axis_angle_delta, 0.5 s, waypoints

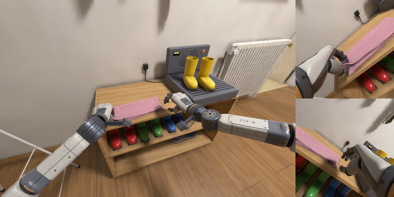R 519 -275 58, 65 11 -75, 74 13 66, 25, tips 15 27 124, 24 67 125, 6 67 125, -10 41 66, -21 39 59. L 556 14 28, 43 -7 -90, -88 16 -44, 8, tips 15 -34 124, 24 -59 125, 6 -55 126, -10 -41 66, -21 -39 60. Head -19 36. Camera 123 -28 430, 77 -26 -59, -32 -95 0

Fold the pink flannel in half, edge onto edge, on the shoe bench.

right position: 0.0 0.0 0.0; gripper: 2.4; thumb: 0.0 0.0 0.0; index: 0.0 0.0 0.0; middle: 0.0 0.0 0.0; ring: 0.0 0.0 0.0; little: 0.1 0.1 -0.1
left position: -0.1 0.1 -0.2; rotation: 0.24 0.68 0.69 0.1; gripper: 0.0; thumb: 0.0 -0.7 0.0; index: 0.0 0.9 0.0; middle: 0.0 0.9 -0.1; ring: 0.0 0.0 0.0; little: 0.0 0.0 0.0
